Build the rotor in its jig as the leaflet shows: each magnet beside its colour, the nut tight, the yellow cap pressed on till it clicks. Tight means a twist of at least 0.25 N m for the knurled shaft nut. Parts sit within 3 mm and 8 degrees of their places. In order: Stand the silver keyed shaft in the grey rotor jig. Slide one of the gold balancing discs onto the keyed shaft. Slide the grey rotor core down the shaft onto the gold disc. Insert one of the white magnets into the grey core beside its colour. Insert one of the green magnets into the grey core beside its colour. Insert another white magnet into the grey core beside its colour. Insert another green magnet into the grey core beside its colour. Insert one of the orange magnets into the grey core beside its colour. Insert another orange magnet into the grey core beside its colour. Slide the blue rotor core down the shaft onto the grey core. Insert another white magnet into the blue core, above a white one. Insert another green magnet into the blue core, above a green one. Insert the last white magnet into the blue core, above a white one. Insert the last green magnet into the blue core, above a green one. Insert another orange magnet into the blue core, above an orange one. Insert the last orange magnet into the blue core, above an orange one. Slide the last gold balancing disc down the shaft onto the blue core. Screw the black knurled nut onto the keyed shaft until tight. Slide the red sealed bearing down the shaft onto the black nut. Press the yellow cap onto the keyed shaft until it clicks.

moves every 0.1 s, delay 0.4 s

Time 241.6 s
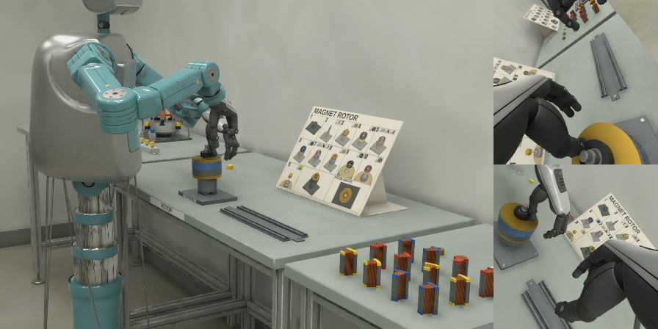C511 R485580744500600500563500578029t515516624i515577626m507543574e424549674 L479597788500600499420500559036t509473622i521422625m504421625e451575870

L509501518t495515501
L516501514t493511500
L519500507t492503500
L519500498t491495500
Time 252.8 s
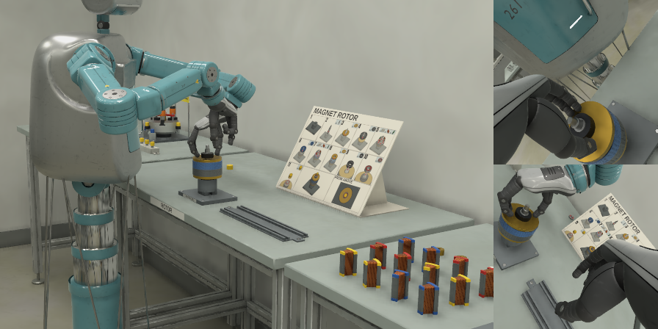C511 R485580745500600500563500578029t515516624i515577626m507543574e424549674 L471597797500600501595500533049t515485624i521422626m504421625e467545862

L500500500499459500500
L500500500500459500500e492493527
L500500499499467501500
L500500499499483501500
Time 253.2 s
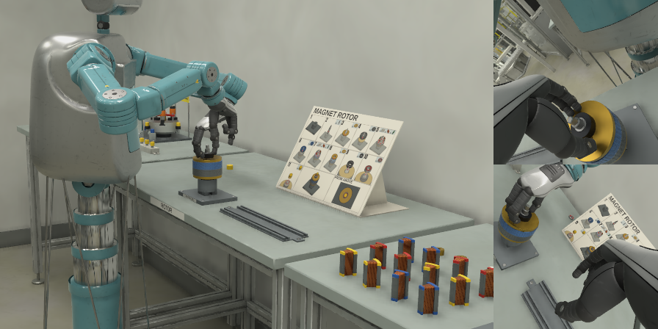C511 R485580744500600500563500578029t515516624i515577626m507543574e424549674 L471596796500600501560499580049t515485624i521422626m504421625e465547878

L500500500
hold
L500500500500500500500
hold
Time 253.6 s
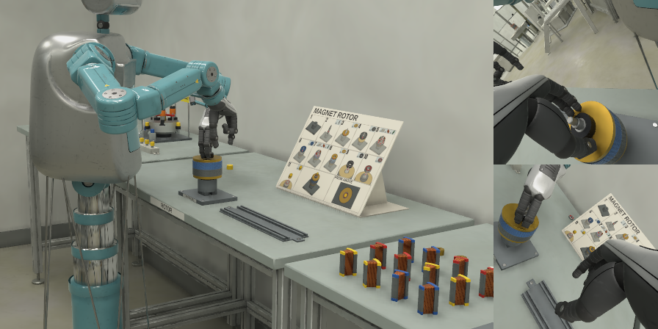C511 R485579745500600500563500578029t515516624i515577626m507543574e424549674 L471596796499600500513500599049t515485624i521422626m504421625e461545889

Lt500497500i500503500m500502500
L500501500t500494500i500506500m500505500
Lt500494500m500505500
L500501500t500495500i500506500m500505500
Lt500496500i500506500m500505500
Lt500501500i500506500m500505500
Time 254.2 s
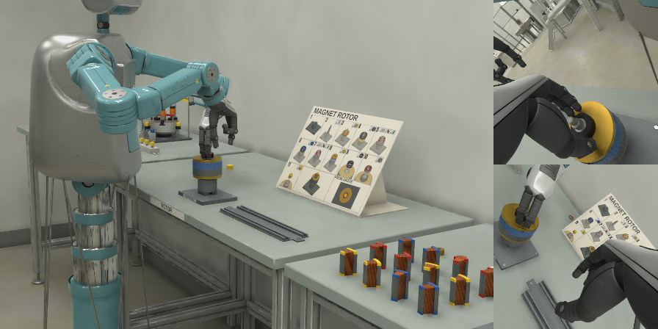C511 R485580744500600500563500578029t515516624i515577626m507543574e424549674 L471596796499600500511500599046t515484624i521423626m504422625e461545889

Li500506500m500505500
Li500501500m500505500
Li500500499m500505500
Lt500494499i500506498m500501499
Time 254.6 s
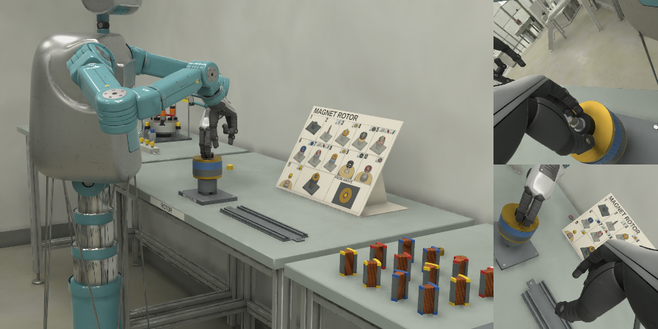C511 R485579745500600500563500578029t515516624i515577626m507543574e424549674 L471597796499600500511500599034t515480625i521431626m504430625e461546889

Lt501481496i499515496m500505497
Lt503470492i499521494m500509496
Lm500510497
Lt503471492i499521493m500510497
Lt503471491i499522492
Lt503470490m501510496
L500500501500503500500t503469490i499522492
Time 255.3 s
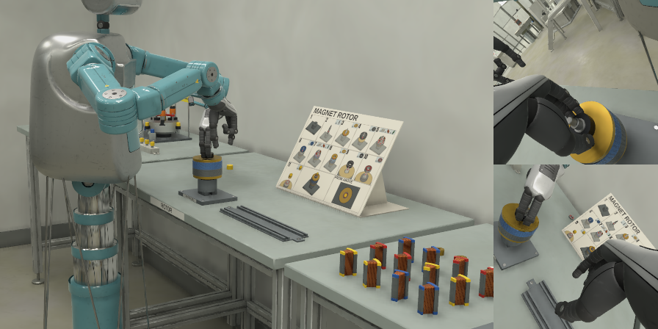C511 R485580744500600500563500578029t515516624i515577626m507543574e424549674 L471597796499600500511500599030t515478624i521434626m504433625e461546889

L500500501500510500500i498523492
L499500500500516500500t503466488i498525490m500512495
L499500501500519500500
L499500501500520500500t501466488
L499500501500520500500m501511496
L500500501500519500500
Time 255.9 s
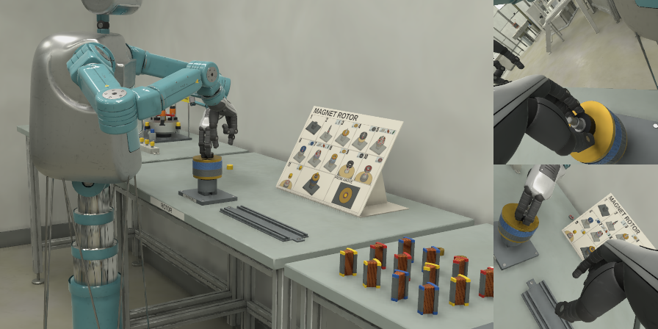C511 R485580744500600500563500578029t515516624i515577626m507543574e424549674 L471597796499600500517500599030t516478624i522434626m504434625e461546889

L500500501500519500500e505498486
L500500501500517500500
L500500501501512500500
L500500501500508500500
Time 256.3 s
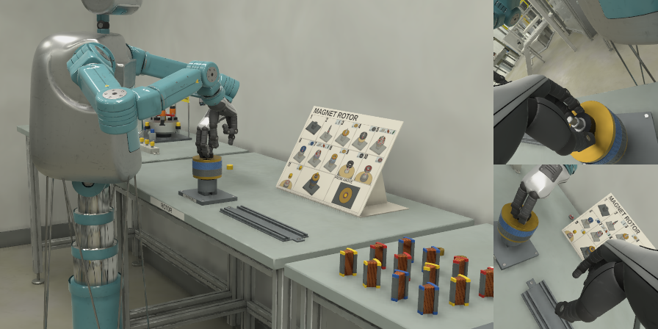C511 R485580744500600500563500578029t515516624i515577626m507543574e424549674 L471597796499600500543500590029t517478624i522434626m503434625e463547884

L500500501500507499500t498466488m501510496
L499500501500507500500
L500500501500507500500
L500500501500507500500
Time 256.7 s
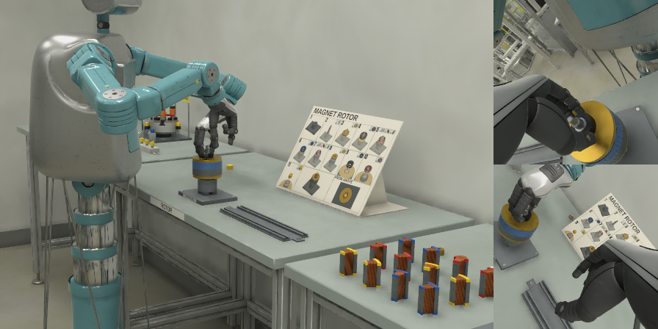C511 R485580744500600500563500578029t515516624i515577626m507543574e424549674 L471597796499600500562500578029t518478624i522434626m504435625e464547879

L500500501501507500500
L500500501501507500500t496466488i498526490
L500500500500500500500
hold
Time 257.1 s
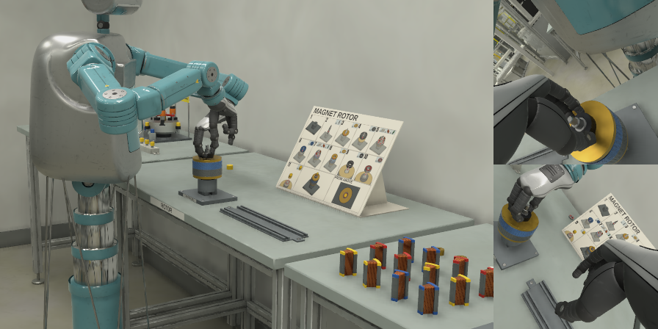C511 R485580744500600500563500578029t515516624i515577626m507543574e424549674 L471597796499600500569501572029t519478624i522433626m504435625e465547877

hold
hold
hold
L500499501t498470491i497523492m501509497
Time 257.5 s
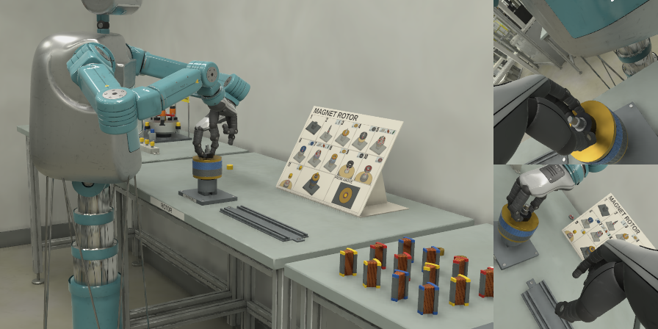C511 R485580744500600500563500578029t515516624i515577626m507543574e424549674 L471597796499600500572500569029t518478624i523434626m504435625e465547876

Lt497486497i498511497m500504499
L500498500t500501500i500499500m500500499
Lt500501500m500499500
Lt500501500i501499500m500498500
Lt500501500i500499500m500498500
L500499500t500503500i500497500m500497500
Lt498508499i499489499m500490499
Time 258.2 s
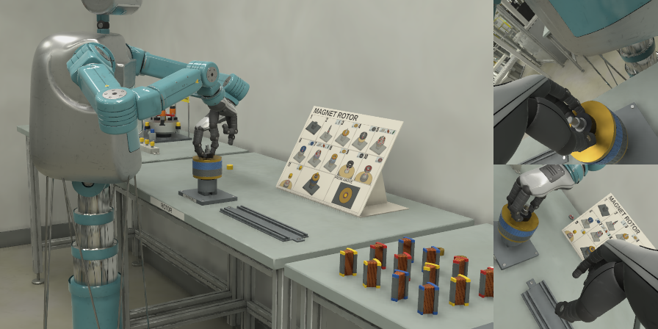C511 R485580744500600500563500578029t515516624i515577626m507543574e424549674 L471597796499600500572500569031t518479625i523433626m504434625e465547876

Lt498506499i498490499m500491500
Lt498502500i498494500
Lt498499500i498499500
L500501501t499493500i499505500m500505500
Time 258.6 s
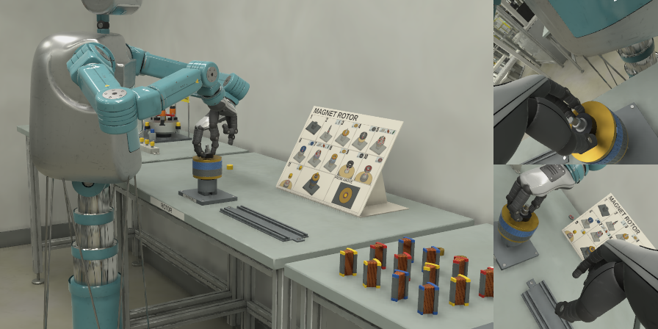C511 R485579744500600500563500578029t515516624i515577626m507543574e424549674 L471596796499600500572500569036t518481625i524430626m504431625e465547876

Li499506500
L499502501m500505500
L499501501t500496500i500506500m500505500
Li500506500m500505500
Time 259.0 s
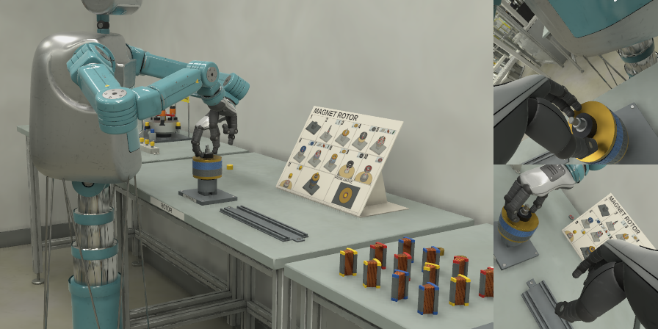C511 R485580744500600500563500578029t515516624i515577626m507543574e424549674 L471596796499600500572500569049t516486624i521422626m504422625e465547876

Lt500496500i500506500m500505500
Lt500501500m500501500
Lt500489498i500508498m500503499
Lt502476494i500515495m501507497
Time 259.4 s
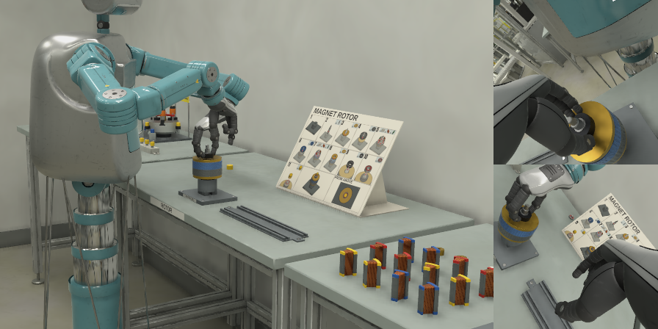C511 R485580745500600500563500578029t515516624i515577626m507543574e424549674 L471597797499600500572500569036t516480624i521429626m504429625e465547876

Lt503465488i499522492m501511496
Lt502472492i499518494m501509497
L500500500t502474492i499517494
L500500500500500499500t501478493i499515495m500507497
hold
L500500500500502500500
L500500500500507500500
L500500500500512500500
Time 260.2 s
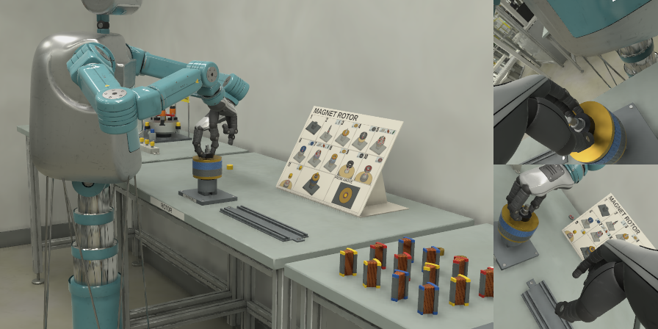C511 R485579745500600500563500578029t515516624i515577626m507543574e424549674 L471597797499600500572500569030t516477624i521432625m504432625e465547876

L500500500500514500500t501474492i500518494m501508497
L500500500500514500500t500471491i500520493m501509497
L500500501500513500500t499468489i500522492m501510497
L500500501501513500500
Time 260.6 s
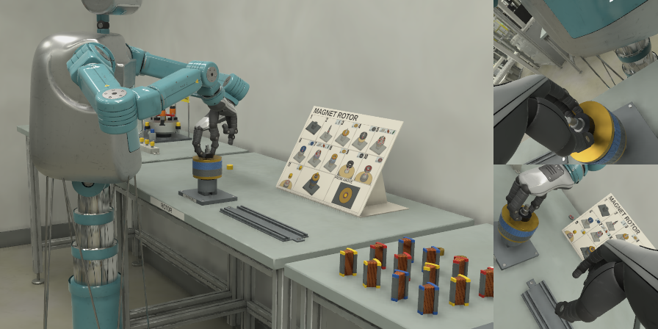C511 R485580745500600500563500578029t515516624i515577626m507543574e424549674 L471597797500600500577500564030t517477624i520432625m504432625e465547874

L500500501501514500500t496469489
L500500501500515500500
L500500501500514500500
L500500501500514500500t492470489e502494487
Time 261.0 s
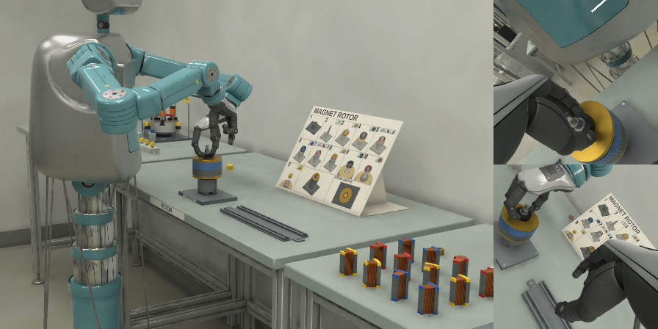C511 R485580744500600500563500578029t515516624i515577626m507543574e424549674 L471597797500600500586500551029t520476624i521432625m504433624e466547870

L500500501500515500500
L500500501500515500500
L500500501501514500500t490470489
L500500501501515499500
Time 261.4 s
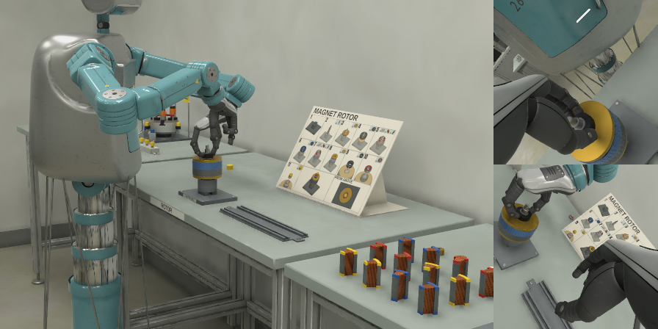C511 R485580744500600500563500578029t515516624i515577626m507543574e424549674 L471597797500600500594500533028t523475624i521432625m503433625e466546865

L500500501500515499500t488470489
L501500500499515500500
L501500497500514500500t489471489i499518494m501511496
L500500497500512500500
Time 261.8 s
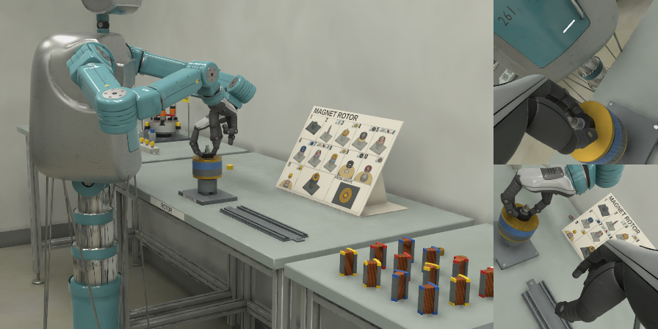C511 R485580744500600500563500578029t515516624i515577626m507543574e424549674 L471597797500600500599500515028t523475624i521432625m503433625e467545860

hold
Lt488472489m502513495
hold
hold
